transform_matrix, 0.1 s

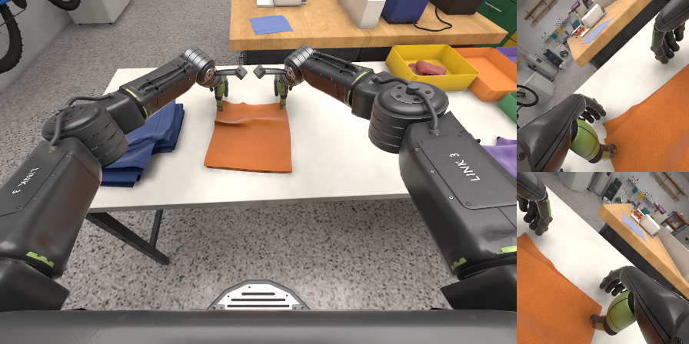R 735 -76 31, 7 1 -100, 99 13 7, 50, tips 15 15 124, 21 79 125, 4 79 125, -13 79 121, -27 82 109. L 726 122 34, 7 0 -100, -99 8 -7, 55, tips 15 -12 125, 21 -82 126, 4 -82 126, -12 -82 122, -28 -85 109. Base. Head 0 55. Camera 97 0 509, 57 0 -82, 0 -100 0
right matrix: -0.130 0.989 0.066 0.735 0.992 0.130 0.006 -0.076 -0.003 0.066 -0.998 0.031; gripper: 0.050; thumb: 0.015 0.015 0.124; index: 0.021 0.079 0.125; middle: 0.004 0.079 0.125; ring: -0.013 0.079 0.121; little: -0.027 0.082 0.109
left matrix: -0.079 -0.994 0.070 0.726 -0.997 0.079 0.000 0.122 -0.006 -0.069 -0.998 0.034; gripper: 0.055; thumb: 0.015 -0.012 0.125; index: 0.021 -0.082 0.126; middle: 0.004 -0.082 0.126; ring: -0.012 -0.082 0.122; little: -0.028 -0.085 0.109
base: 0.000 0.000 0.000
head: -0.001 0.961

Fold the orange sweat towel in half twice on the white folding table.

right matrix: -0.130 0.989 0.066 0.736 0.992 0.130 0.006 -0.077 -0.003 0.066 -0.998 0.035; thumb: 0.015 0.014 0.124
left matrix: -0.079 -0.994 0.069 0.727 -0.997 0.079 0.000 0.122 -0.006 -0.069 -0.998 0.037; middle: 0.004 -0.081 0.126; little: -0.028 -0.084 0.109
